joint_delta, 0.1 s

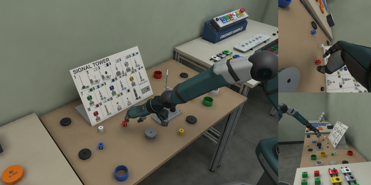R joints 31 34 99 -4 -31, 627 -346 76, 9 -42 -90, 98 -11 15, 23, tips 15 20 124, 15 73 125, 6 43 74. Torso joints 480. Base. Camera 769 405 827, -17 -78 -61, -98 22 1

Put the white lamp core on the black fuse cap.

R475569379552431501t500499500i500500500m500500500 B500500500
